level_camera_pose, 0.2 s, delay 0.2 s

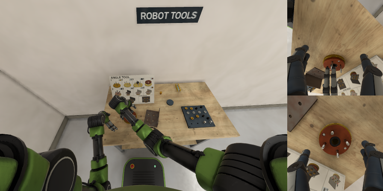R -129 753 404, 1 100 -2, -73 -1 -68, 126, tips 0 -75 145, 12 74 146, -12 74 146. L -260 749 319, 22 97 13, -50 0 86, 126, tips 0 75 145, 12 -74 147, -12 -74 147. Base. Head 0 52. Camera 846, 0 78 62, 100 0 0
R468688351501600498427499432126t500500500i500500500m500500500 L435687330522597513450500586126t500500500i500500500m500500500 B500500500 E500500

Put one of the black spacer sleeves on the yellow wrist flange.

R469687351501600498427499432120t500509500i500491500m500491500
